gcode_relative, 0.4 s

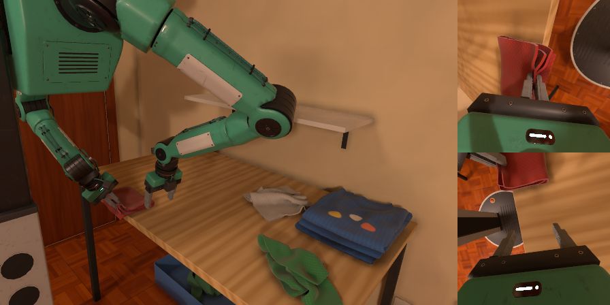R 297 -48 96, 1 34 -94, 100 0 1, 80. L 235 142 28, 56 1 -83, -83 0 -56, 7. Base. Camera -223 -848 584, 69 65 -32, 69 -72 4

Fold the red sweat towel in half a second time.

T2 G91 G1 X-2.8 Y-0.1 Z-1.3 A0.1 B-14.0 C0.0 S4.6
